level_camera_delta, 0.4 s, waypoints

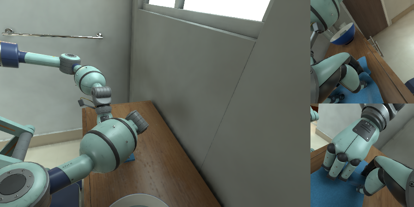R -76 526 497, -1 100 2, -37 -2 93, 12, tips 15 32 125, 21 60 126, 4 58 126, -13 51 122. L -157 528 468, 0 100 -1, -40 1 92, 9, tips 14 -36 123, 21 -61 125, 4 -60 125, -13 -59 122. Camera 548, 6 53 84, 99 -11 0

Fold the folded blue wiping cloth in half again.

R501501500500500500488t499503500i500496499m500498499r500500500 L500501500500500500491t502491498i500507498m500506498r500505499
